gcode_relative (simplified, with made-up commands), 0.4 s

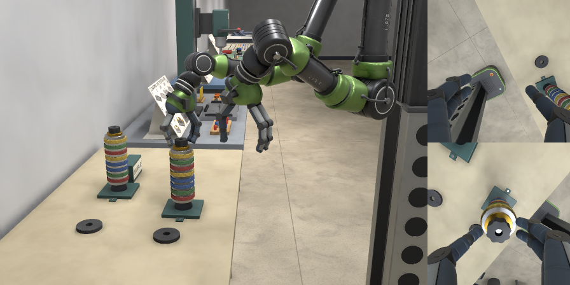R 576 45 238, 0 0 -100, -78 -63 0, 56, tips 0 -37 145, 12 36 147, -12 36 147. L 380 357 332, 0 -1 -100, 84 -55 0, 90, tips 0 54 145, 12 -53 146, -12 -53 147. Base. Camera 355 1358 631, 9 -95 -29, -100 -9 -1

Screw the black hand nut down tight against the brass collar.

T1 G91 G1 X0.1 Y-0.5 Z-0.3 A-0.2 B0.1 C27.1 S48.2
T1 M100 (thumb) 0.0 5.2 -1.2
T1 M100 (index) 0.0 -4.9 -1.5
T1 M100 (middle) 0.0 -5.2 -1.2
T2 G91 G1 X0.4 Y-0.1 Z-0.1 A0.0 B0.0 C0.0 S89.3
